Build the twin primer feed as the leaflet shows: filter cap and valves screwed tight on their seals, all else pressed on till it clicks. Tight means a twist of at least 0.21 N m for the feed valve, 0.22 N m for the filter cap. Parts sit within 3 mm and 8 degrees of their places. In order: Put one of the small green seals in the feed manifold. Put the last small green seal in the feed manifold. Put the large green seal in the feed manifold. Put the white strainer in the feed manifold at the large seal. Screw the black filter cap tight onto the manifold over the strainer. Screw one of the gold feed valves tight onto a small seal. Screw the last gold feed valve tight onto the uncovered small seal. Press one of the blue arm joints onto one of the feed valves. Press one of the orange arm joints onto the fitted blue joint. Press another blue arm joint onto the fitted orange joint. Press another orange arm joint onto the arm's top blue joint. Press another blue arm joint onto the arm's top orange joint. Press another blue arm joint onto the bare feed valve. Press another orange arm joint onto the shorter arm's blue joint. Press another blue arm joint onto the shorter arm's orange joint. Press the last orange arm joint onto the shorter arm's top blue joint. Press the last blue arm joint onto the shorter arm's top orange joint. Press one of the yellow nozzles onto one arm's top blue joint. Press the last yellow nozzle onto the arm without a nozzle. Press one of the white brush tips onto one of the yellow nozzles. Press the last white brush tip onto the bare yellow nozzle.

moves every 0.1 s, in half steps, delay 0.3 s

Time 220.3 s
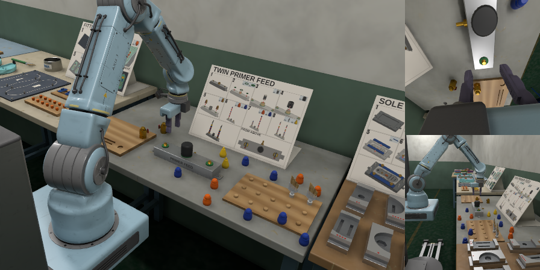C528 R485639519500600500454500411045e452531470

R461500531500464502500
R463500531500466500500
R461502531500466500500
R461502531500466500500
R463500531502466500500
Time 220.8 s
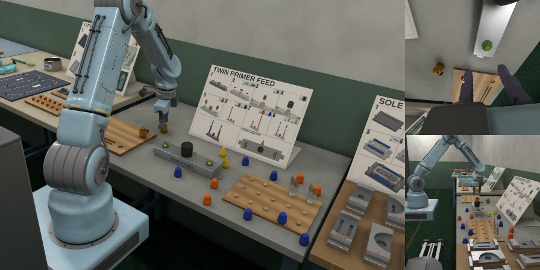C528 R474639527500600500486500401042e449532472

R461500531502466500496
R461500531500466500500
R459500530500466500500
R461500531500466500500
R461504531500466500500
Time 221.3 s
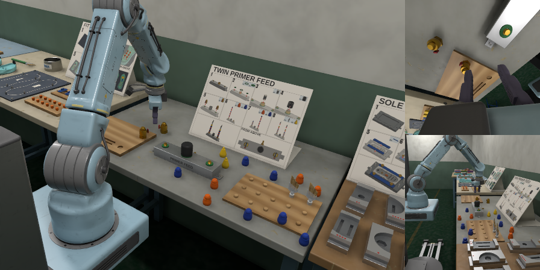C528 R464639535500600500518500402040e447535475

R467518527500470500500
R472528522500478500500
R485536513500488500500
R493538505
R500530500502500500500
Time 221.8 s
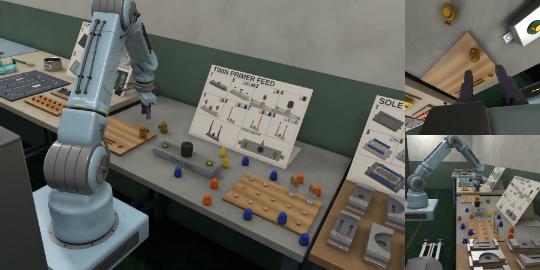C528 R453641543500600500548500412038e445538480

R500522498
R500510500
hold
R500500500
hold
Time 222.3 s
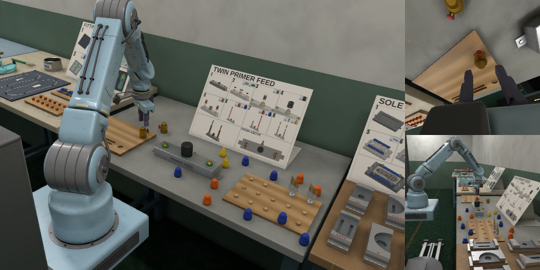C528 R451649545500600501553501415038e445543485

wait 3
R500504498
R500508498500498500500
R498514498
R498518496498498500500
R498520496
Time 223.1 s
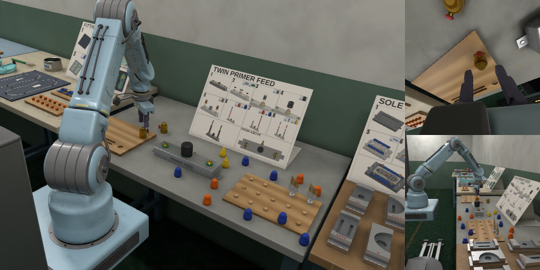C528 R451650544500600501553501415038e445543485

R500520500500498500500
R500522500
R500522500
R500522500
R498522500
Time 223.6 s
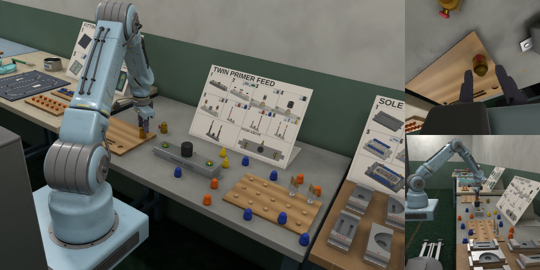C528 R451656544500600500554500416038e445546487

R498522500
R500520500
R500516500
R500510500
hold
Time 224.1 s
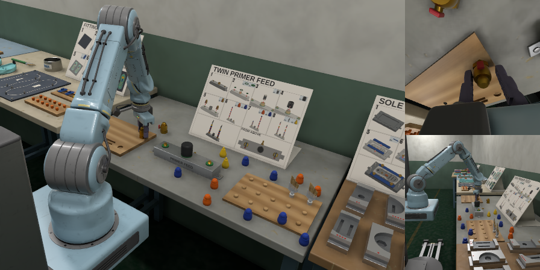C528 R450661544500600500554500416038e445549490

hold
hold
R500500500500500500492
hold
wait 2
R500500500500500500490
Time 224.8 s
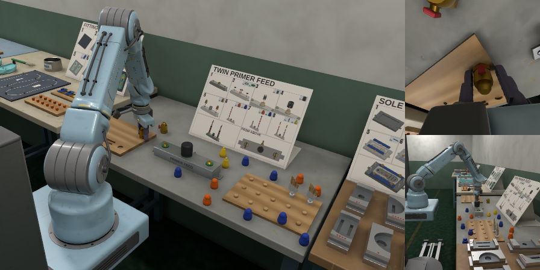C528 R450663544500600500554500416038e445550491

R500500500500500500490
R500500500500500500490
hold
hold
hold
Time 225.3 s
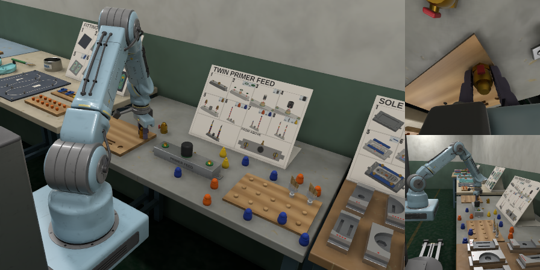C528 R450663544500600500554500416030e445550491

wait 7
R500496500
R500492500500498500500
R500486500500488500500
R498482500500478500500
R498480498500470500500
R496480496500466500500e519488488
R496480496500464500500
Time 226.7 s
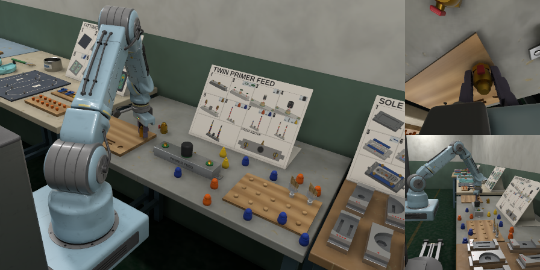C528 R450661544500600500559500420030e445549490

R498480496500462500500
R496480496500462500500
R498482496500462500500
R498482496500462500500
R498480496500464500500
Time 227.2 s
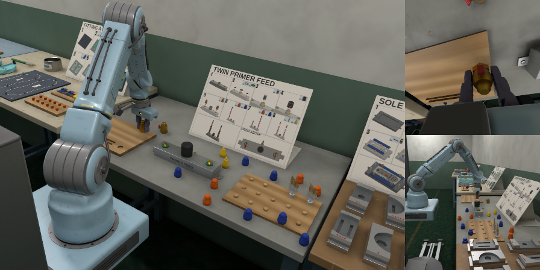C528 R450655543500600500584500446030e450545486

R499480494500464500500
R499482492500462500500
R503482492500462500500
R505482492500464500500
R505484488500464500500
